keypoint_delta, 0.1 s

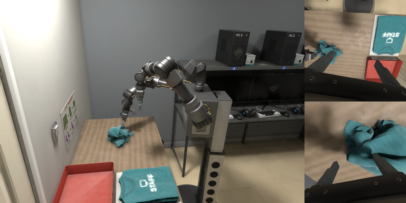R -242 910 1631, -17 98 1, -4 0 -100, 93. L -69 576 1300, 0 100 0, -4 0 -100, 110. Base. Camera 1025, 1 39 92, 100 -2 0

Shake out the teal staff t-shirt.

R491536502500500499500501499 L500500500
